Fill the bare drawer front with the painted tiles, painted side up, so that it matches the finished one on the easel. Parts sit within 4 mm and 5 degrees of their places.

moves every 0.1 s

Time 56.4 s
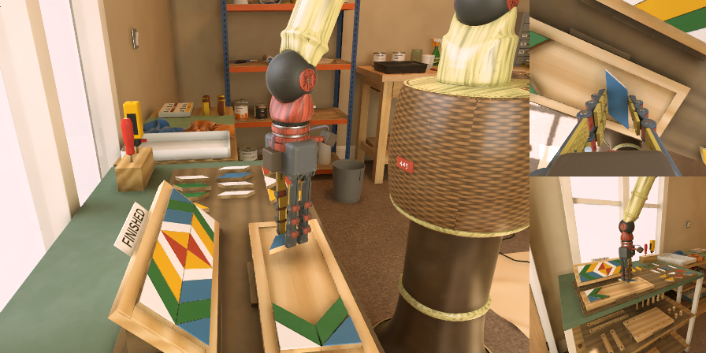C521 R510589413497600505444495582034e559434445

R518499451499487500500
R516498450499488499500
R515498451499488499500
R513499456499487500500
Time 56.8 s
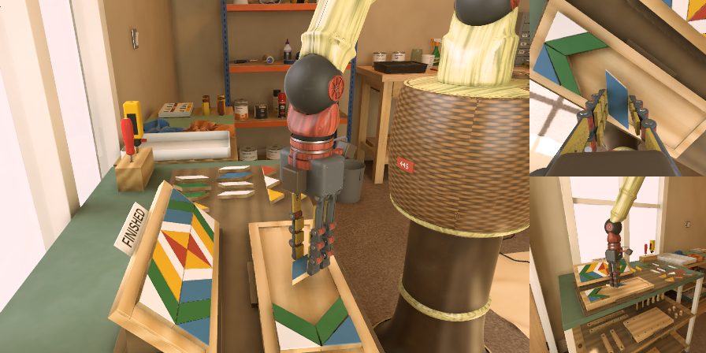C521 R516589392497600504430495571034e564438434

R512502464499487500500
R508504476499490500500
R505504487499494500500
R503502496
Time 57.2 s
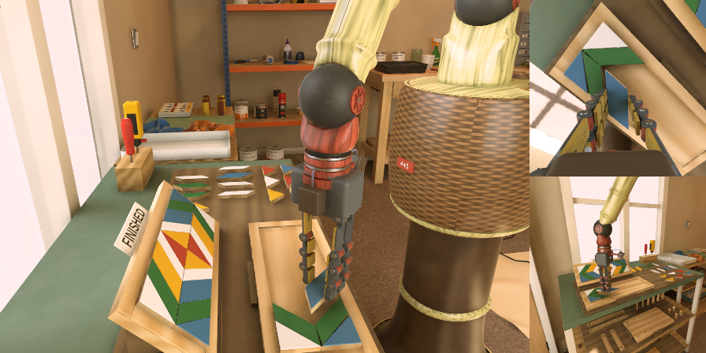C521 R519591380496600504421495561034e567442428

hold
R501498501499500500500
hold
hold
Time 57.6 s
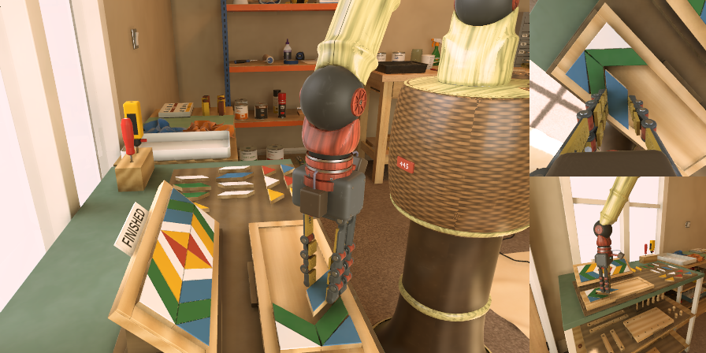C521 R520592379496600502420496560034e567442428

hold
R501498500
R502498498
R503498496500501500500
R502499497
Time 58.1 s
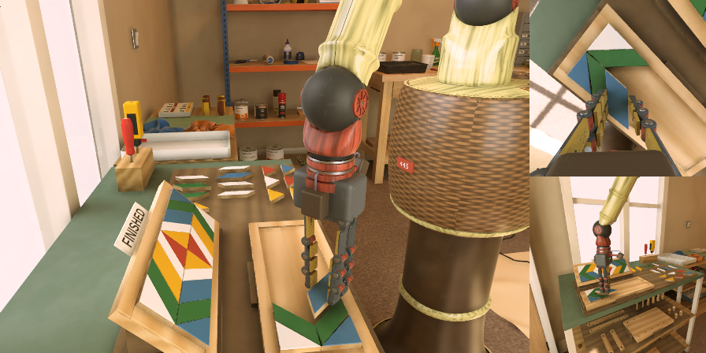C521 R520592378497600503421496561034e567442427

R501501499
R500503500
R500503501
R501503501
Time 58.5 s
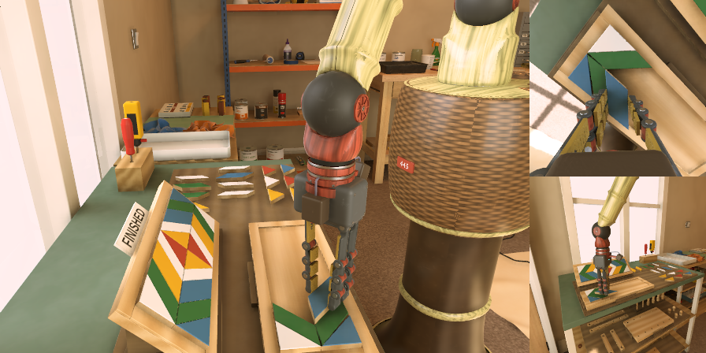C521 R520593377497600503421496561034e567444426

R502502501
R502502500
R503502499
R503502498
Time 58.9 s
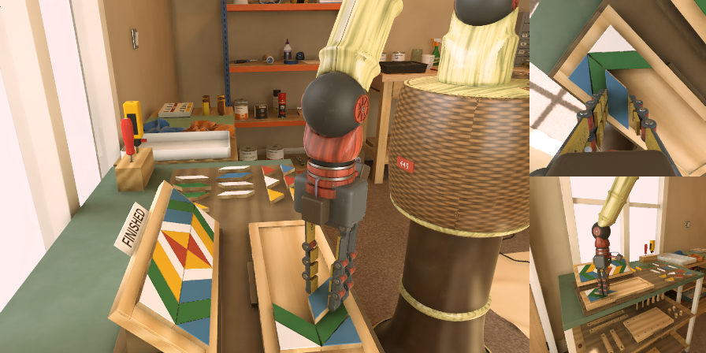C521 R520593377497600503421496561034e567444426

R503503499
hold
R501498501
hold
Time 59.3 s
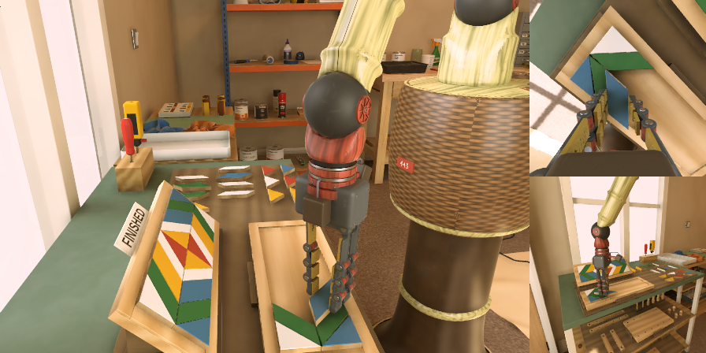C521 R521593376497600503421496561034e567444426

hold
hold
hold
hold
R500497502
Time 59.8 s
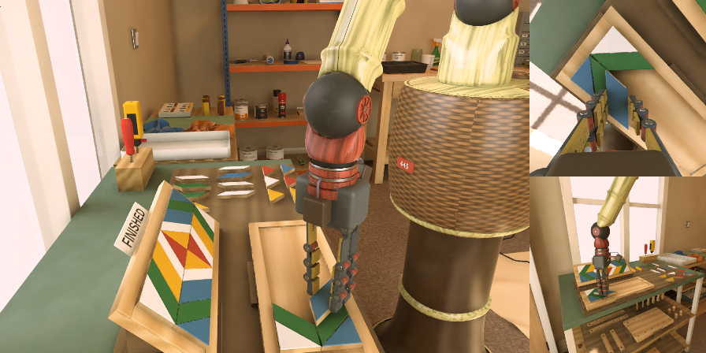C521 R521593376497600503421496561034e567444426

R500495502
hold
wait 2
R501498501
hold
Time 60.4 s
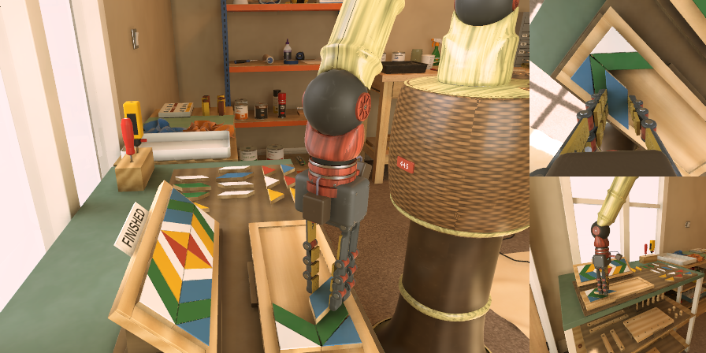C521 R521593376497600503421496561034e567443426

R500497503
R499495506
R499494506
R500495504
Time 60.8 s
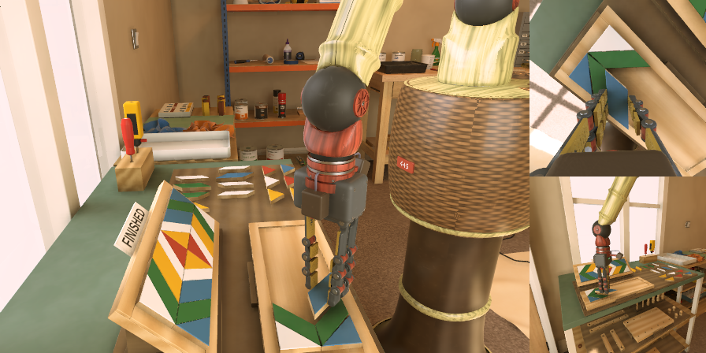C521 R520592378497600502421496561034e567442427

hold
hold
R500498501
hold
R500500502
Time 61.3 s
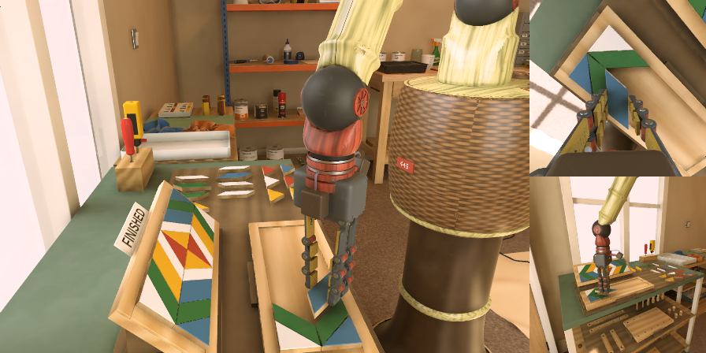C521 R520591378497600503421496561034e567442427

R500502502
R500505502
R500505501
R501504501
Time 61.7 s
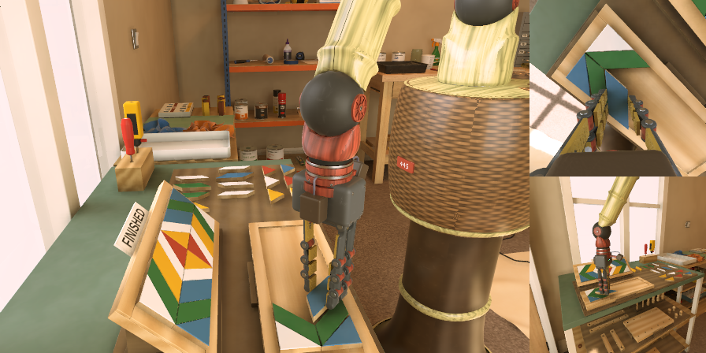C521 R520594378497600503421496561034e566444427

R502502501
R502500500
R503499500
R502498499
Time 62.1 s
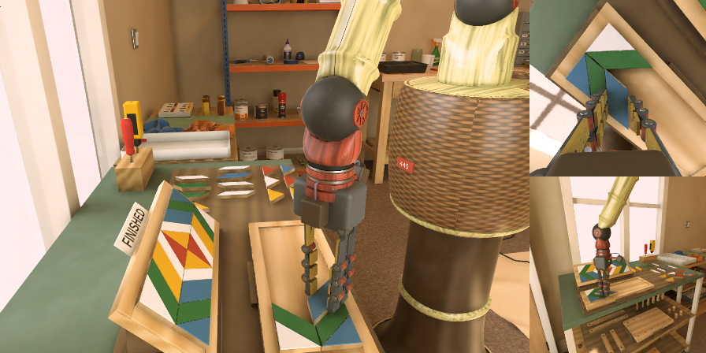C521 R520595378497600503421496561034e567445426

hold
hold
R501498501
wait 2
R501498501500499500515
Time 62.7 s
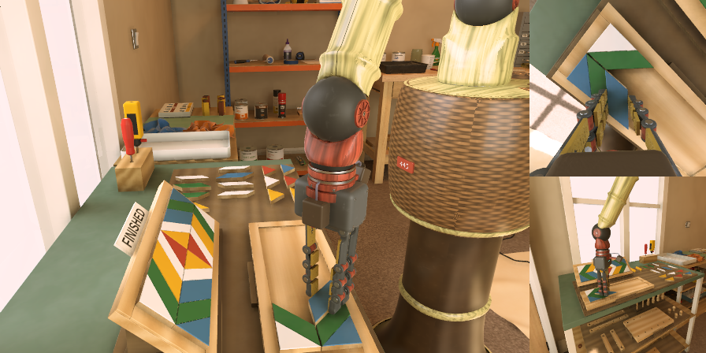C521 R520595377496600503421496561034e567445426

R501498501500499500505
hold
hold
hold
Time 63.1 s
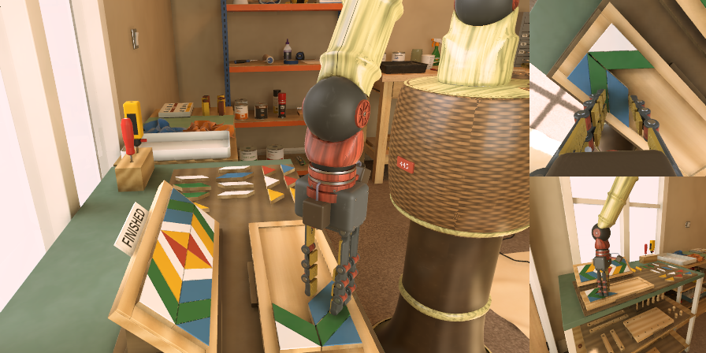C521 R521595377496600503420495560039e567445426

hold
R500496503
R500491506
R499488516499501500500
R498488529500503500500
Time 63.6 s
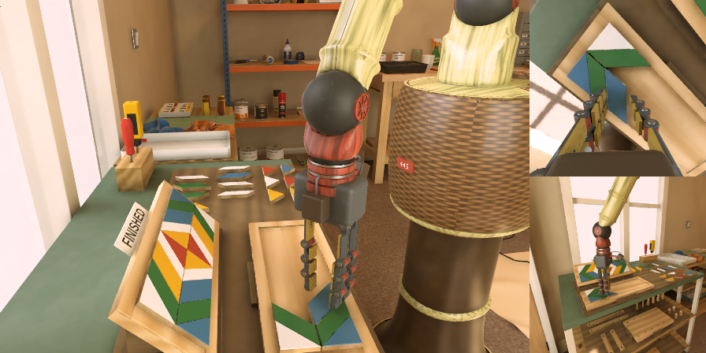C521 R520593379496600502421496561039e567442428

R496490542500506500504
R492492550500508500500
R490494556500509500500
R490496559500509500500
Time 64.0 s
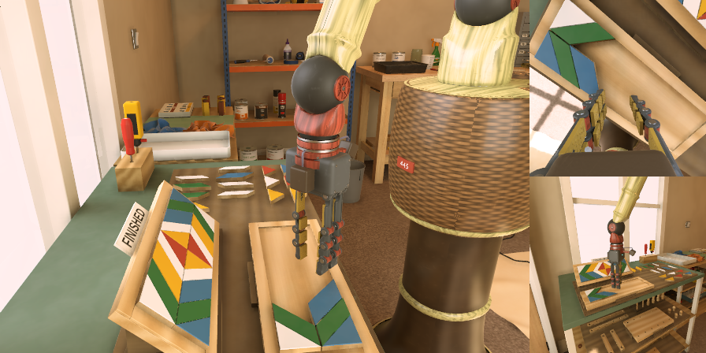C521 R517590398497600502427496568043e564435438

R491497558501509500500
R491498557501510500500
R488498555501510500500
R485500556501510500500
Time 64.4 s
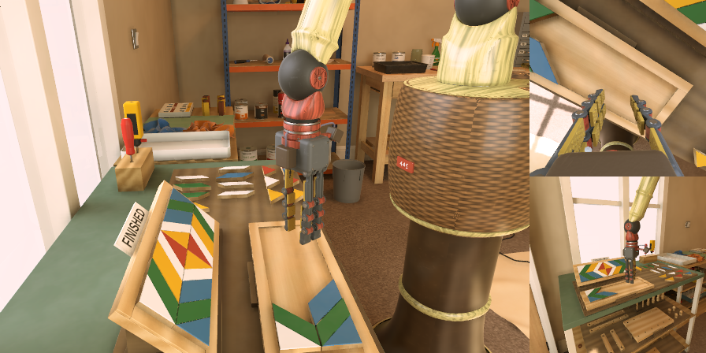C521 R513589422497600503437496577043e560431450

R480501554501509500500
R478502553501509500500
R476501551501509500500
R474500550501510501500
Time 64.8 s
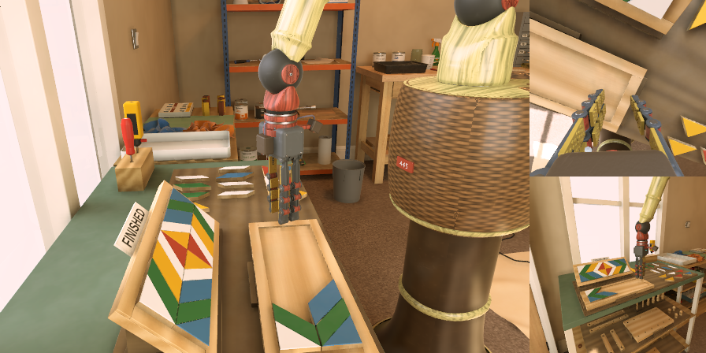C521 R505591443498600503447496585043e553431462

R469499547501510501500
R464498543500510501500
R458498537500509500500
R453498530501509500500
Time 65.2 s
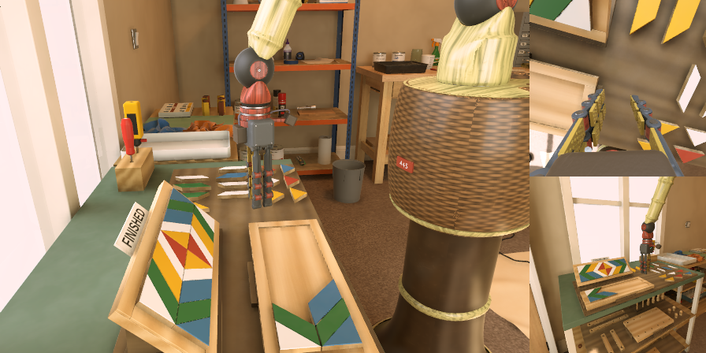C521 R491590460498600503460497591043e546434474

R449499519501509500500
R446498508501510501500
R446498496501510501500
R448498487501509501500
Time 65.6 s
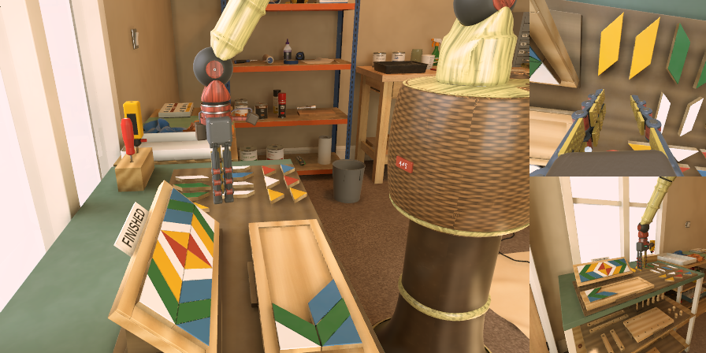C521 R470591465500600504472496596043e537442477

R453501482500509501500
R461506483500510501500
R473510487500509501500
R484510492500506502500
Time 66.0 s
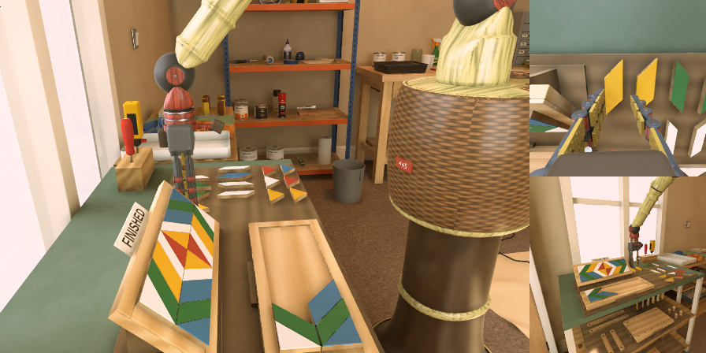C521 R454593459501600505485495599043e530454473

R494506496
R499502499
hold
hold
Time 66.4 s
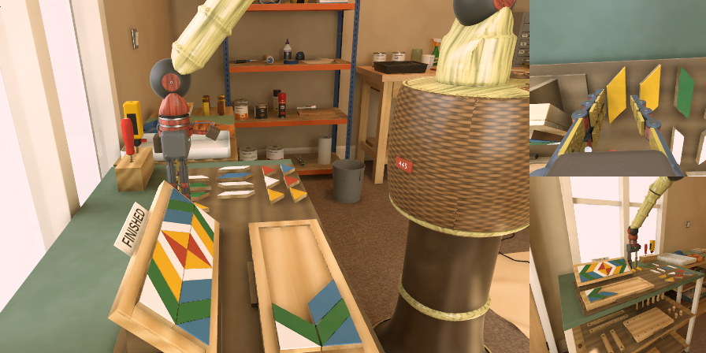C521 R452595457499600505487495599043e529456473

R501503500
R500507499
R500508500
R499506500
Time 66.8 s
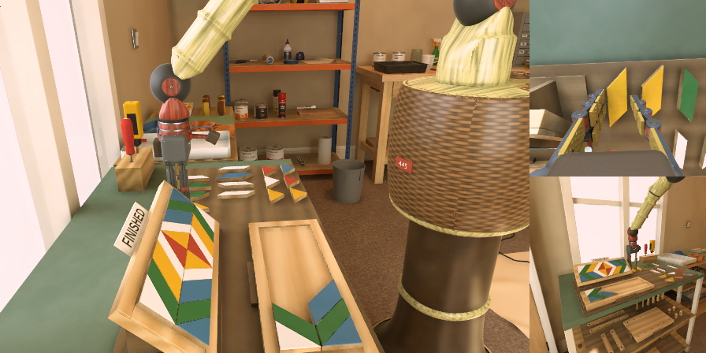C521 R451598457499600505487495599043e528459472

R501504501
R502502501
hold
hold
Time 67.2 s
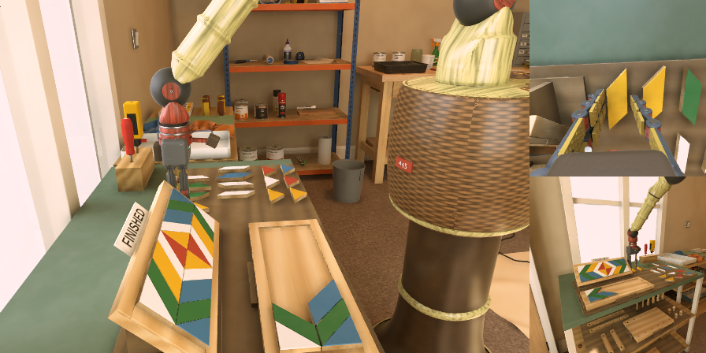C521 R452600457499600505487495599043e528460472

R501498500500500500484
hold
hold
hold
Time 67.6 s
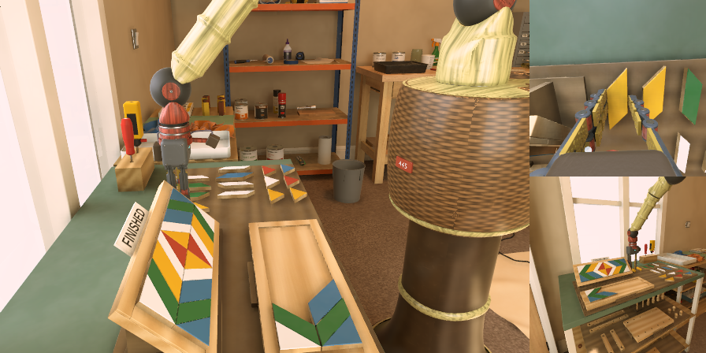C521 R452600457499600505487495599035e528460472

hold
hold
hold
R501498501500500500492
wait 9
R502498500
hold
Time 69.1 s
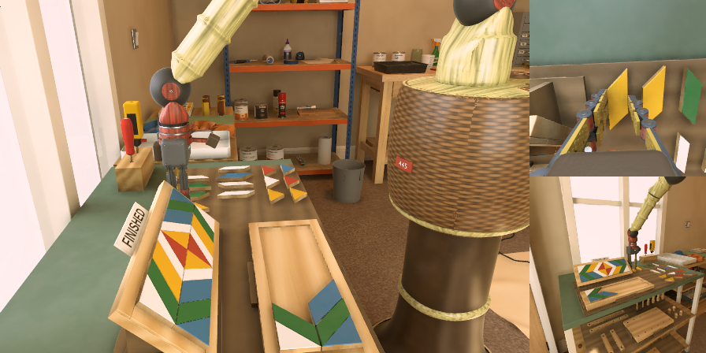C521 R452600457499600505487495599034e528460472

hold
hold
R501493501
R502486502499501500500
R508476506499502500500
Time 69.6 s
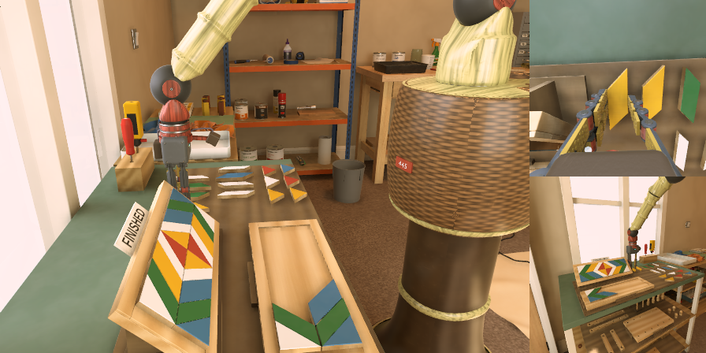C521 R452597457499600504487496599034e529458473

R518471512500504500500
R530475519500506500500
R542486522500509499500
R552496519500510499500
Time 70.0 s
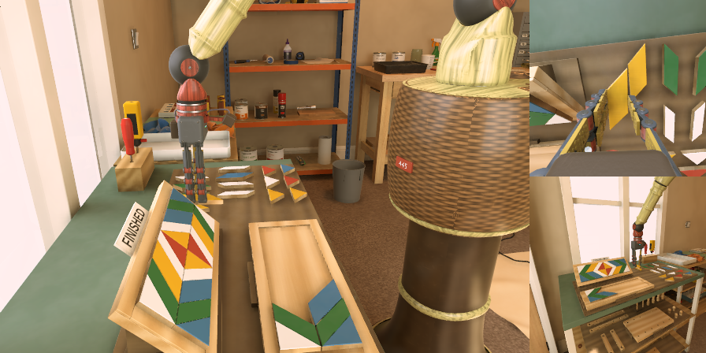C521 R463589464499600504496496600034e535444476

R555499511501509499500
R556499498501509499500
R554498486500509499500
R547497473500510499500
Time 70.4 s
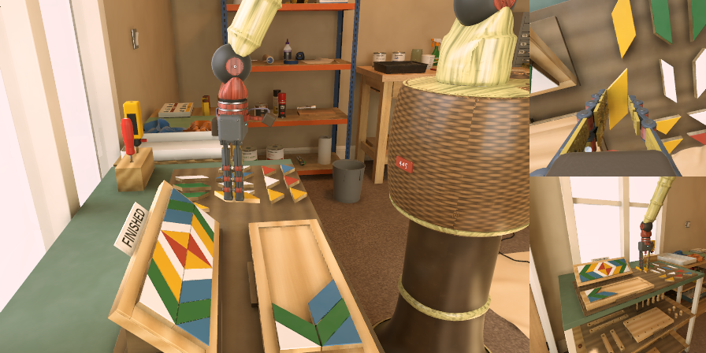C521 R485589464499600504509496600034e544435475

R539498464500510499500
R532500456500509499500
R527501451500509499500
R522500449499509499500
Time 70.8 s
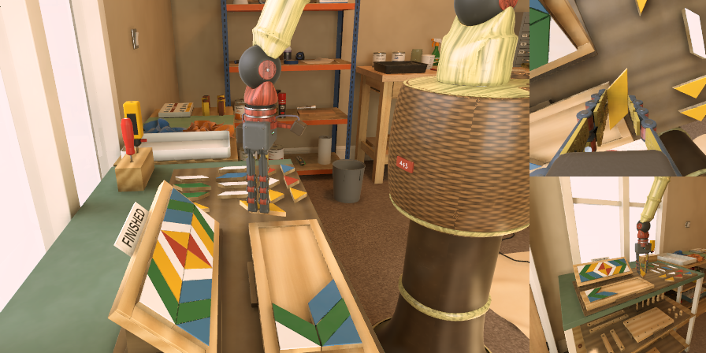C521 R500589448500600505522495597034e550432465

R517497448499510500500
R514497447499510500500
R512499446499509500500
R509499446499509500500
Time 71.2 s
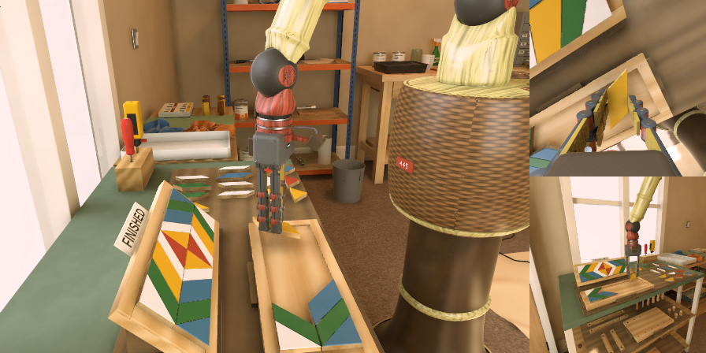C521 R506589426501600505535495593034e555434452

R507498446499509500500
R507498446499510500500
R507499446499510500500
R505498447498509500500
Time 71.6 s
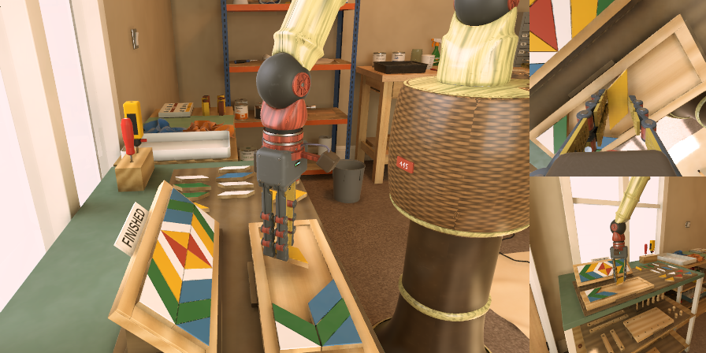C521 R510589403502600505548495588034e558438440

R503498449498509500500
R502498455499510500500
R503501463499509500500
R502502474499507500500
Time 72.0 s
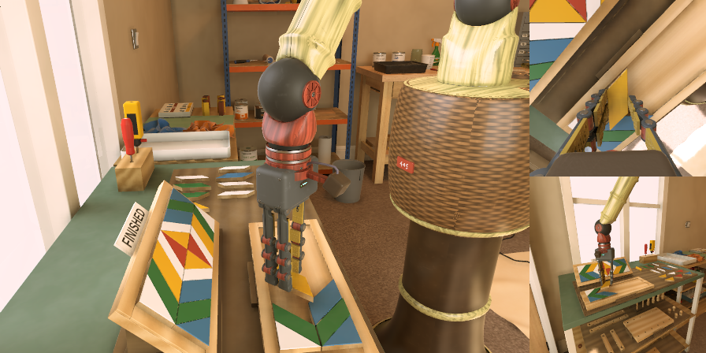C521 R512590384503600505559495581034e560444431

R501503484499504500500
R500501493499502500500
hold
hold
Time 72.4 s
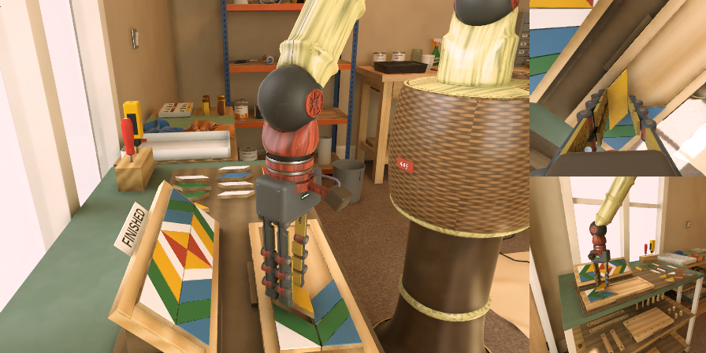C521 R512591379503600504562495579034e561447428

hold
hold
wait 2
R500498502
hold
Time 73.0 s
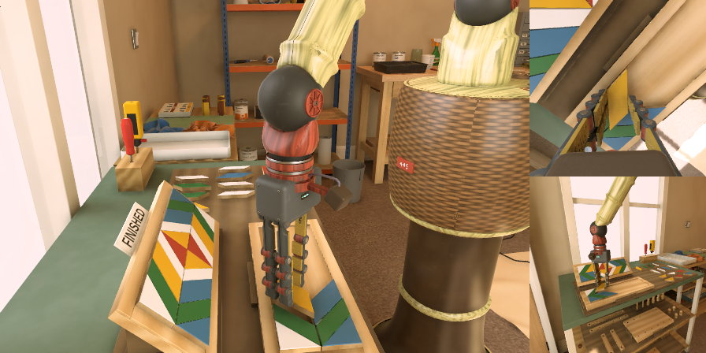C521 R512591380503600504562495579034e560447428

hold
hold
R501499501
R501502502
R500504502
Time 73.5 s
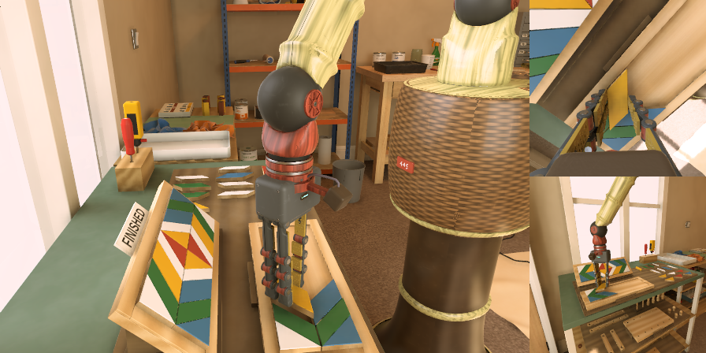C521 R512592380503600504562495579034e560448428

R500505502
R500503500
R500502500
R500501500
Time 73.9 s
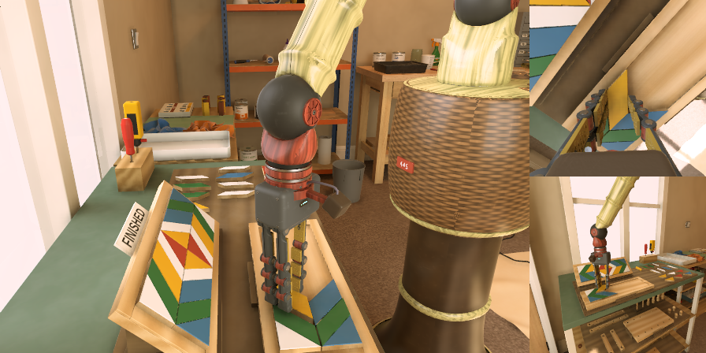C521 R512594380503600504562495579034e560449428

R501500499
R502499499
R503499499
R503499500
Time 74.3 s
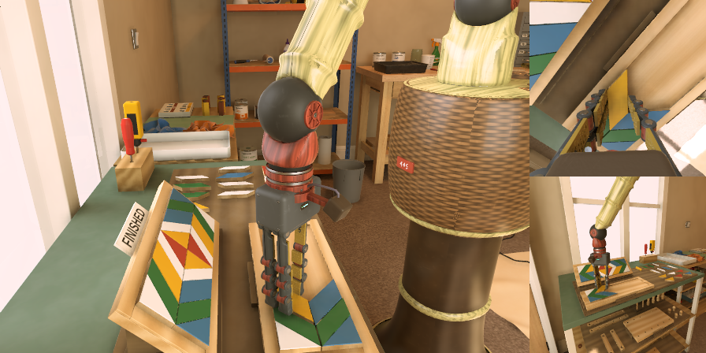C521 R512595379503600504562495579034e560450427

hold
hold
R500498501500500500514
R500498501500500501505
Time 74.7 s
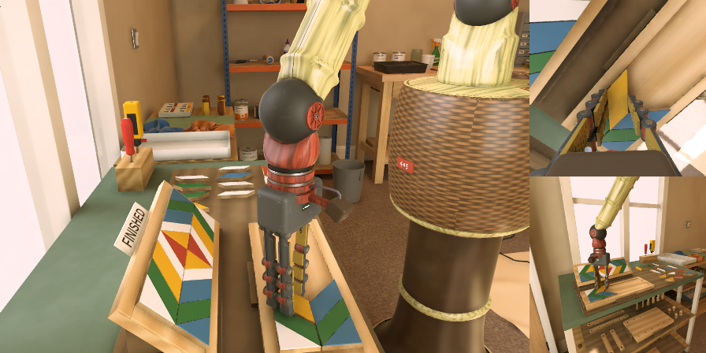C521 R512595379503600504562495579034e560450427

hold
hold
hold
hold
hold
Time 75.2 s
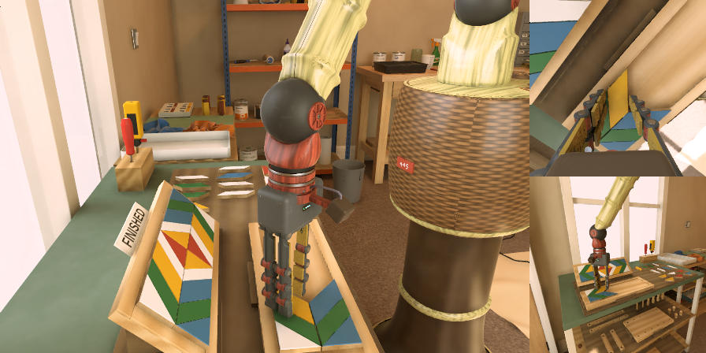C521 R512595379502600504562496579039e560450427

R501495503
R500491506
R498488516500499500500
R496489530500497500490
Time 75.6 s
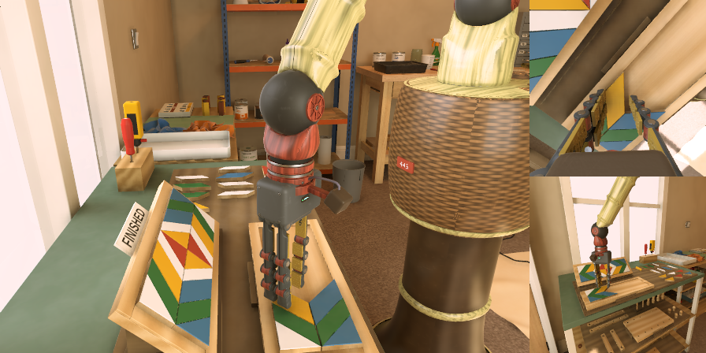C521 R511592382502600504561496579039e560447429

R495492545500494499500
R495495556500491499500
R494498560500489500500
R493499558500488500500
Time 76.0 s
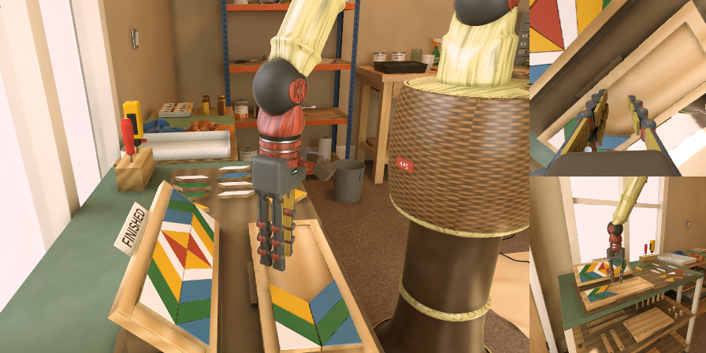C521 R508591404502600503550496586030e557440439

R491499558501488500500
R489498560501489500500
R488496561501489500500
R489495561501489500500
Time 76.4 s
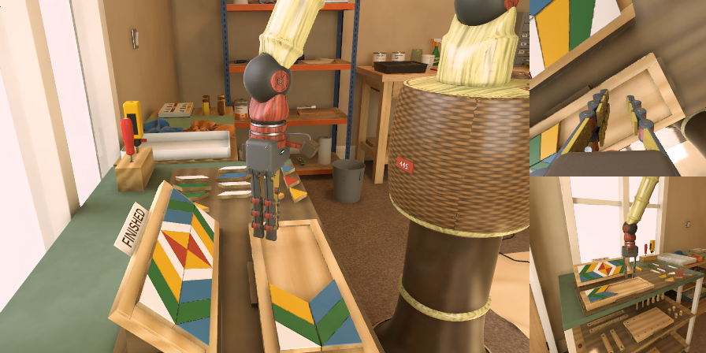C521 R503591428502600503536496593029e553436452

R488495561501489500500
R487496563501489500500
R484498564501488501500
R482500565501488501500
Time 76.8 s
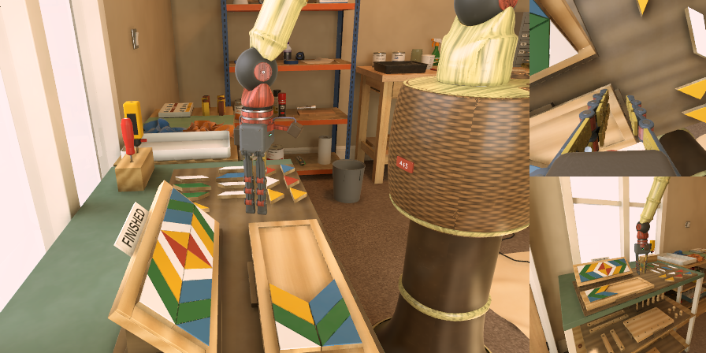C521 R496590453500600504520496598029e549433467

R480499562501489500500
R479499559501489500500
R479498557501489500500
R479498556501489500500
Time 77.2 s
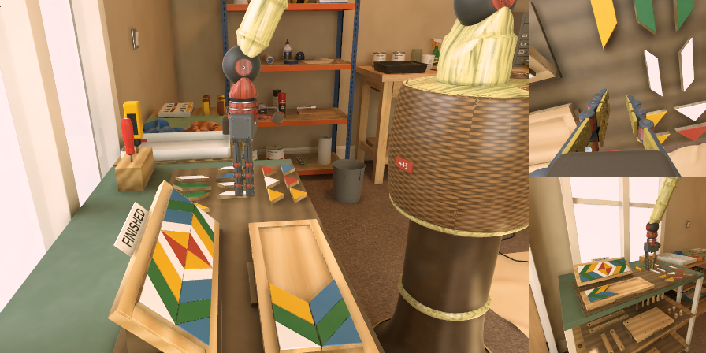C521 R487590476500600504505496600029e544434481

R480500551501489500500
R483506544501488501500
R487511531501490501500
R493512517501493501500
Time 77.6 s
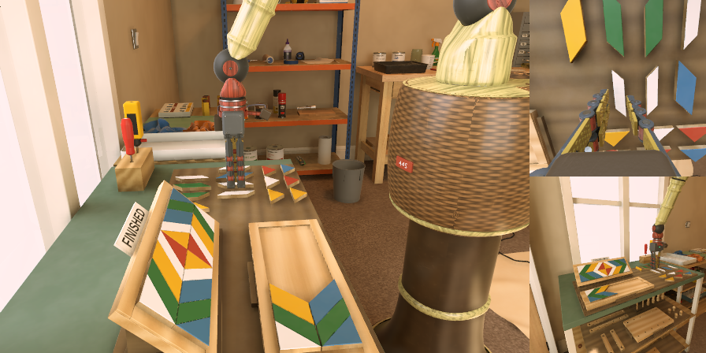C521 R479594492500600504490496599029e539438492

R497508505
hold
R501499499
R502498500500500500500
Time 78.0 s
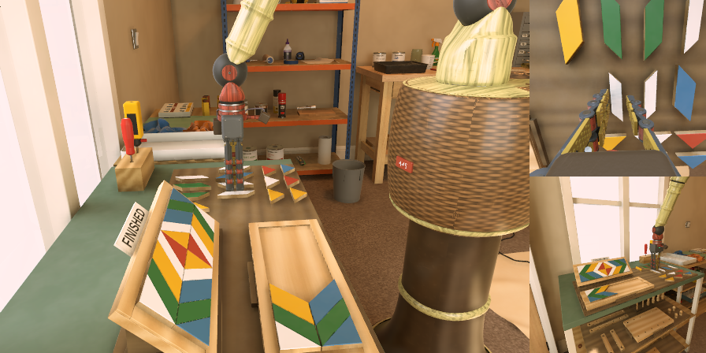C521 R479595493499600504488496599029e538440492

hold
hold
hold
hold
R501498499
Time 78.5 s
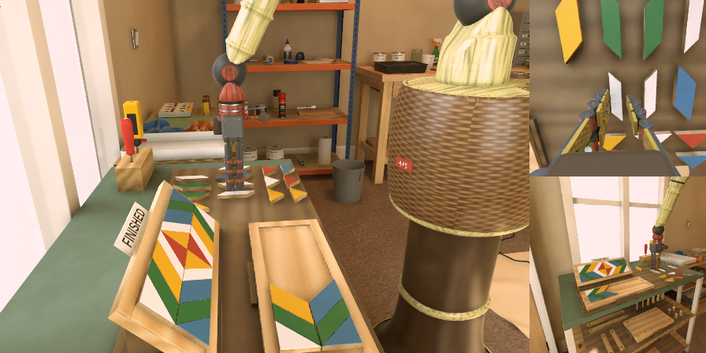C521 R479596493499600504488496599029e538440492

R501498498
hold
hold
hold
R503503499
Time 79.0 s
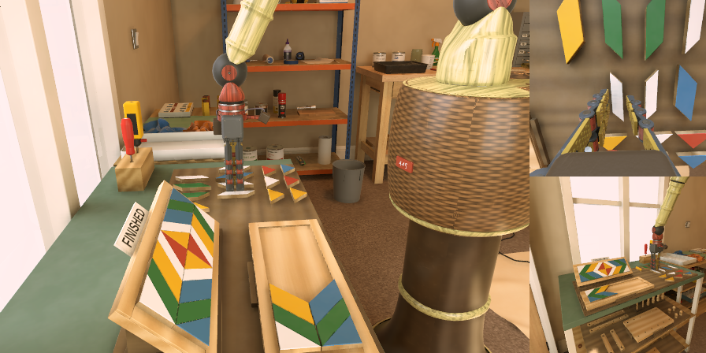C521 R479595492499600504488496599029e538440492

R504508499500499500500
R503510498
R501506499
R501503499
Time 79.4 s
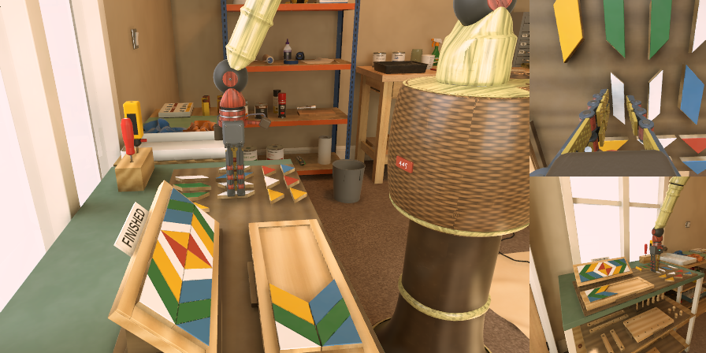C521 R479599492500600504487496599029e537443492

R502501500
R501500499
hold
R501498500500500500483
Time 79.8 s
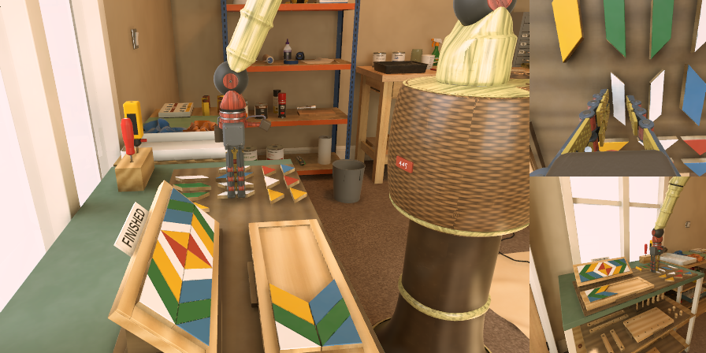C521 R479600492500600504487496599029e537443492

R501498500
hold
hold
hold
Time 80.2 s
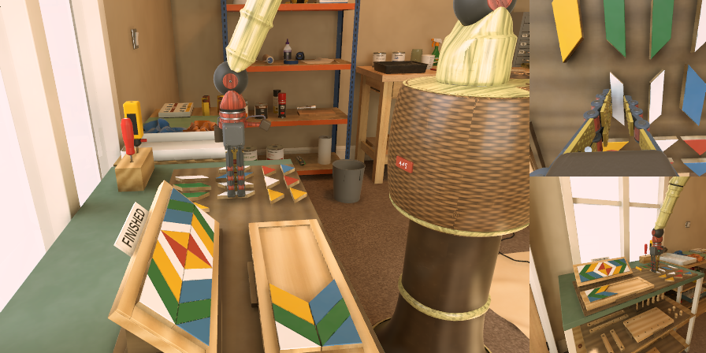C521 R479600492500600504487496599021e537443492

hold
hold
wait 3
R501492499
R502485497
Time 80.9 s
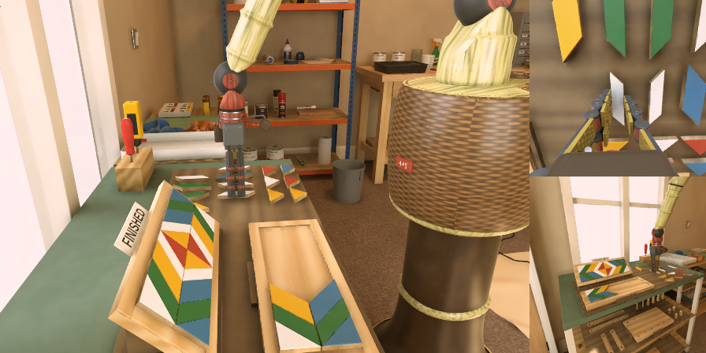C521 R480599492500600504487496599020e537443492

R505474489500498501500
R509469479500495500500
R514473464500492500500
R519485451500490499500
